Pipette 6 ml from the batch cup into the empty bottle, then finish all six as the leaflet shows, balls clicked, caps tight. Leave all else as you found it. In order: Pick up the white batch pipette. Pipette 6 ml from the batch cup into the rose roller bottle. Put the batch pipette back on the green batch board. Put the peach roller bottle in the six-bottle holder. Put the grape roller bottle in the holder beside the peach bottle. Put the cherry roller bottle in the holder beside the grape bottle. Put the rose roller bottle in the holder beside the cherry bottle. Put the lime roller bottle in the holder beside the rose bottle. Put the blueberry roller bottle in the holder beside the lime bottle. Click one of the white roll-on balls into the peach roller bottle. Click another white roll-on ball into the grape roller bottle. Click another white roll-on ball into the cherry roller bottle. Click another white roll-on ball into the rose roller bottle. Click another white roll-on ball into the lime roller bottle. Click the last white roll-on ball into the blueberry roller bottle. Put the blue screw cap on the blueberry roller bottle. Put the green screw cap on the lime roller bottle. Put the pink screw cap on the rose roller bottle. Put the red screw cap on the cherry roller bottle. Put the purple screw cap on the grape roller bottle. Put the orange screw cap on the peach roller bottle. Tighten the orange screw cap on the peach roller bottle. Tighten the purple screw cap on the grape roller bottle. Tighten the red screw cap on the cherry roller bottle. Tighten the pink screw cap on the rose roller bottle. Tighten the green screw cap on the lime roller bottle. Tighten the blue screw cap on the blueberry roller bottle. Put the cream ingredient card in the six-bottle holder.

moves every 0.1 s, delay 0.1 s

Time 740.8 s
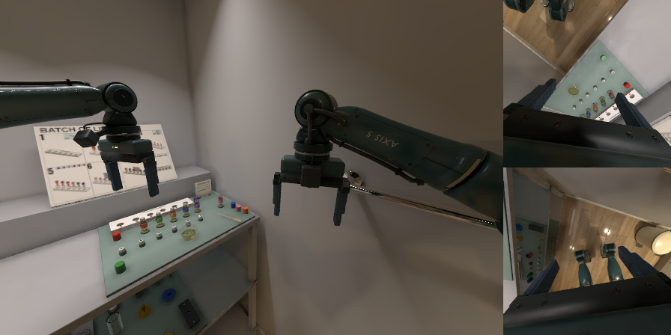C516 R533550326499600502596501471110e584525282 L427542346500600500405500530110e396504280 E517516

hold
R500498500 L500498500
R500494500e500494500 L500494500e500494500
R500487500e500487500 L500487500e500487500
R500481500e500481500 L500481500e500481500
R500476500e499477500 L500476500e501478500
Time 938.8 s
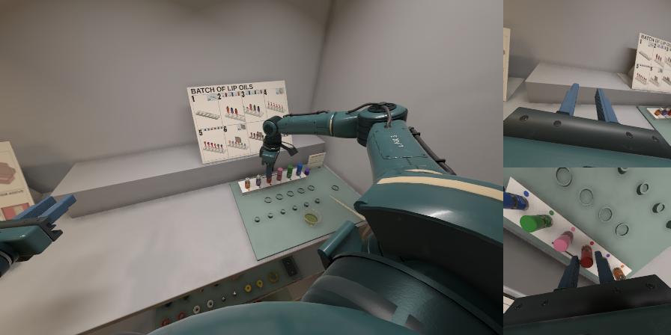C538 R523614385502600500468501405030e575538337 L397571313488514598599500513032e381515205 E463538

R522481511500476500500
R540492517500471500500
R551498520500469500500
R552500519500468500500
R552501519500468500500
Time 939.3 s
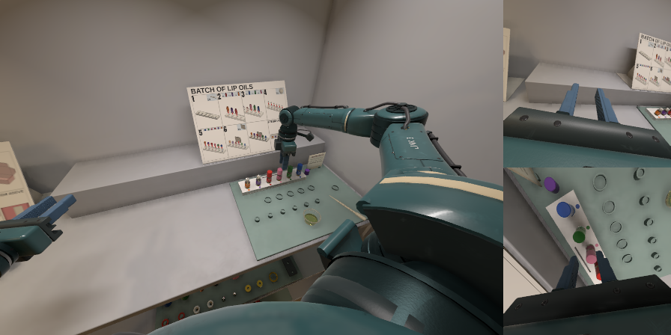C538 R540607393501600501516501401033e582537334 L397571313488514598599500512032e381515205 E463538

R552502521500469500500
R553502521500473500500
R550504519500479500500e499501501 Le500501500
R538516514500487499500
R522529510
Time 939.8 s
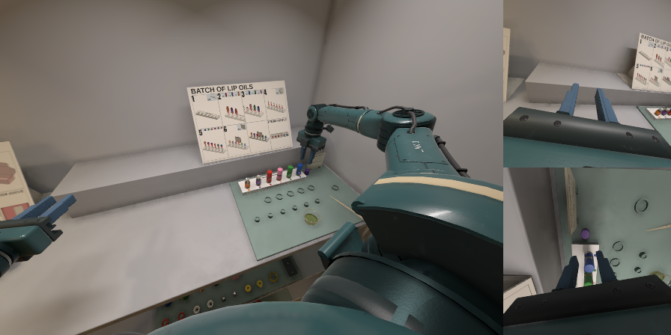C538 R567609403500600501558501419033e585539332 L397571313488514598599501513032e381515205 E463538

R508532505
R502526502
R500516500
R501507500
R500502501
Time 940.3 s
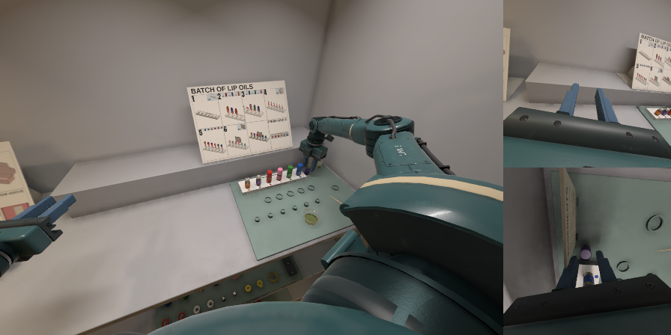C538 R570622405501600501560501420033e581544334 L397571313488514598599500513032e381515205 E463538

hold
hold
hold
hold
R501506500
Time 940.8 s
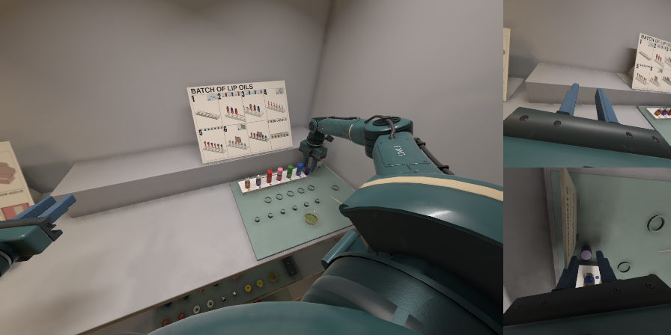C538 R570622405501600502560501420033e581544335 L397571313488514598599500513032e381515205 E463538

R501512501
R500514501
R499512501500500500479
R498507501
hold
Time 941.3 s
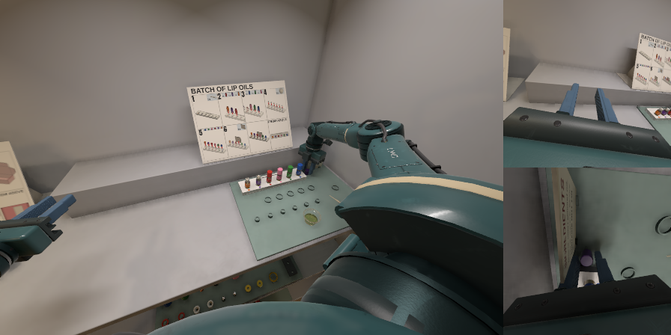C538 R570627405501600501560501420024e578547335 L397571313488514598599500513032e381515205 E463538

hold
R501498500
R501487500
R500474500
R500465501
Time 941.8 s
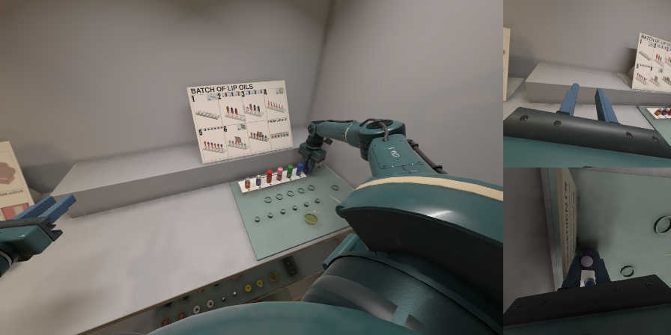C538 R570624405501600501560501420021e579546335 L397571313488514598599500513032e381515205 E463538

R500463501
R498467500e508485497
R494472498500498500500e506487497
R488479495500486500500e506492497
R482485493500471500500e505494497
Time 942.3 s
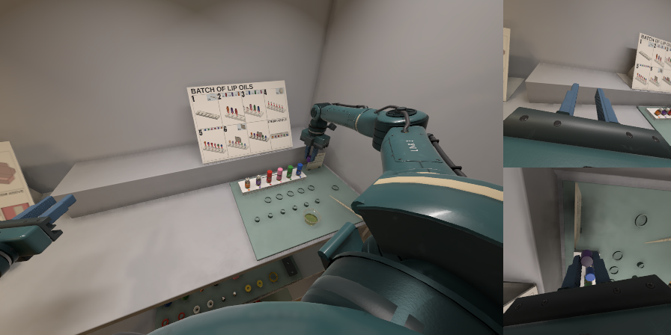C538 R569607405501600502562501422021e583539333 L397571313488514598599500513032e381516205 E463538

R479493491500456500500e504496498
R478498490500447500500e503497498
R476501489499443500500
R476501490499442500500
R475501490500442500500
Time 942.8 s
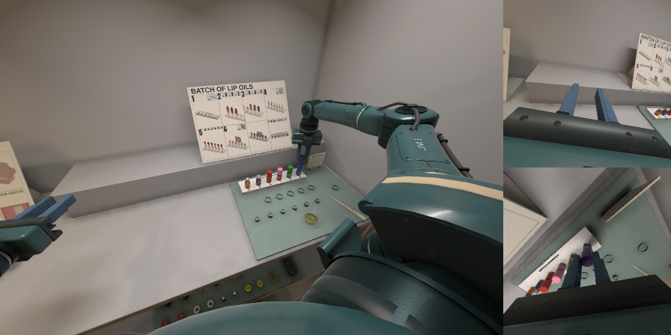C538 R557604401499600502600501497021e585537332 L397571313488514598599500513032e381516205 E463538

R475502489500442501500
R475501489500442501500
R476500489500442500500e496498502
R476499490500442500500e495497503
R476499491500442500500e494497503
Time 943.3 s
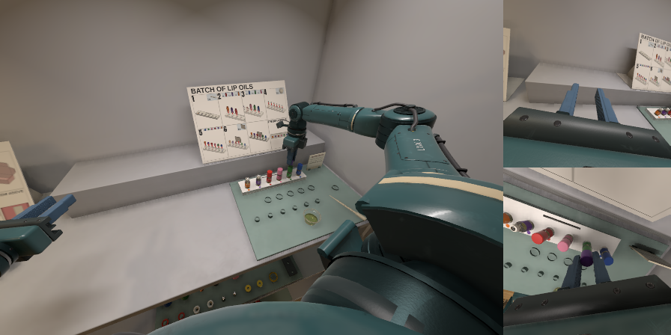C538 R544605395498600500552501585021e585538332 L397571313488514598599500513032e381515205 E463538

R476499491500442500500e493498504
R476499491500443500500e493500504
R475500491500442500500e491500505
R475502491500442500500e490499505
R474501490500442500500e490500505
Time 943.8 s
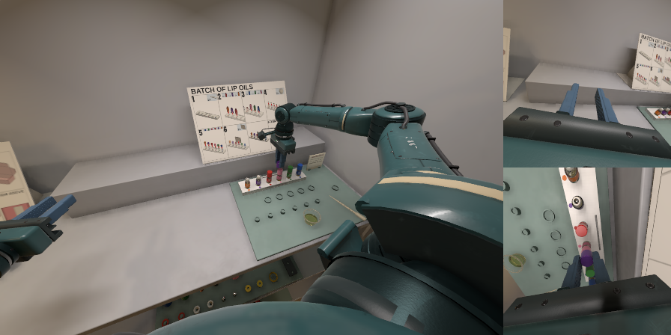C538 R531605390499600498452501588021e581537335 L397571313487514598599500513032e381516205 E463538

R475500489500442500500e491500504
R476500489500442500500e491500504
R477500489500443501500e491499504
R476502489500442501500e489500505
R477503491500444500500e489500504
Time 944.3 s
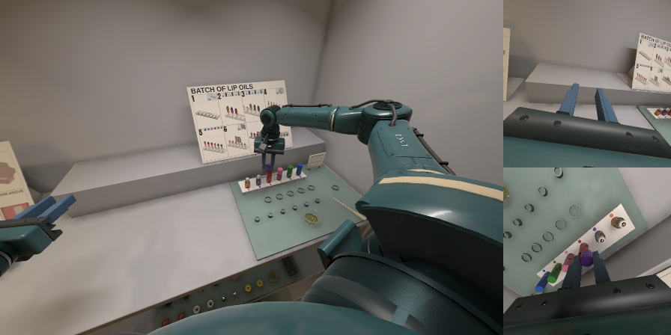C538 R518605384501600498400501502021e576536337 L397571313488514598599500513032e381515205 E463538

R480505493500450500500e489501504
R486507494500461500500
R493507497500478500500
R498505499
hold
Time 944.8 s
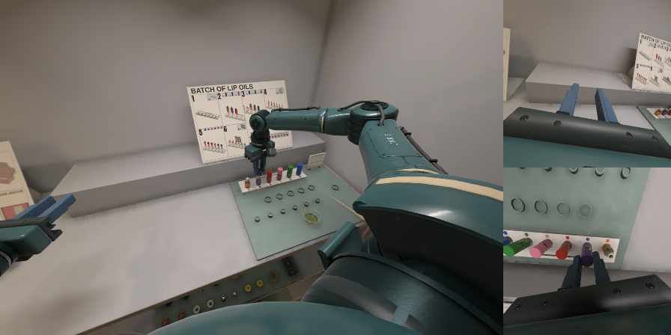C538 R511608381502600499421501439021e571537339 L397571313488514598599500513032e381515205 E463538

hold
R501500500500500500500
hold
hold
hold
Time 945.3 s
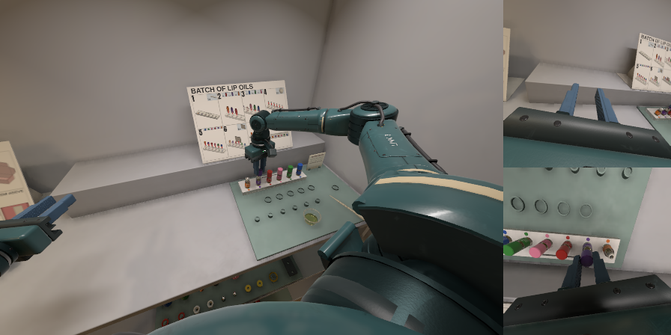C538 R511608381502600499421501439021e571537339 L397571313488514598599500513032e381515205 E463538

R498503503
R497506504
R498509503
R500511500
R501512499
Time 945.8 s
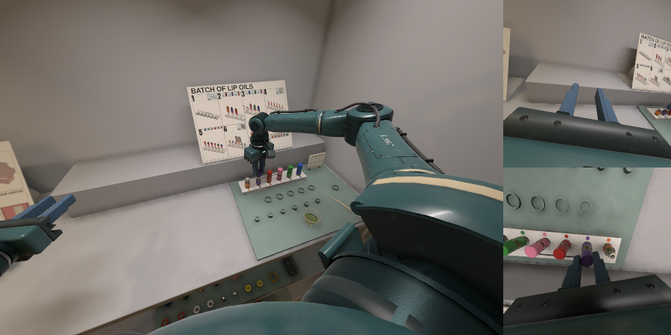C538 R510611382502600499421501439021e569538339 L397571313488514598599500513032e381515205 E463538

R500512499500504500500
R500508501500524500500
R501505501500545500500e500499501
R502505501500557500500e500498500
R502505501500560500500e501499500
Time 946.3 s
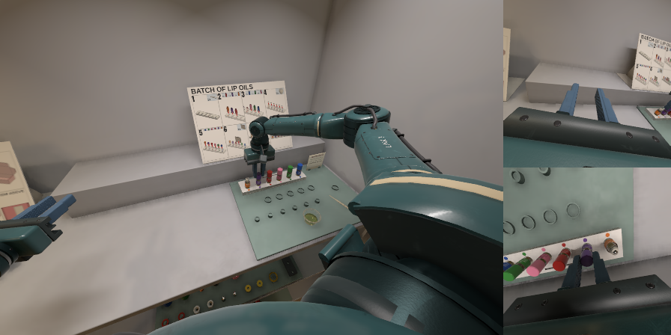C538 R510614382501600499403501477021e569540340 L397571313488514598599500513032e381516206 E463538

R502505500500560500500e501501500
R503505499500560500500e502502499
R503505499500560500500e502502500
R503505499500561500500e502501500
R502505499499560499500e500500500
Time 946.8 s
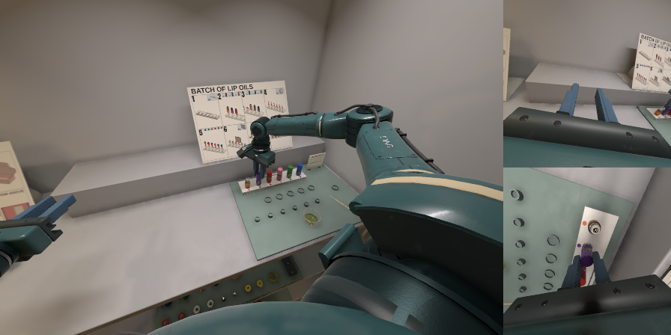C538 R510614383499600499433500575021e570539339 L397571313488514598599500513032e381516206 E463538

R502505499499560499500e500500500
R502505498499560499500e500500500
R501505498499561500500e501500500
R501505498499561500500e500500500
R500505498499560500500e500501500
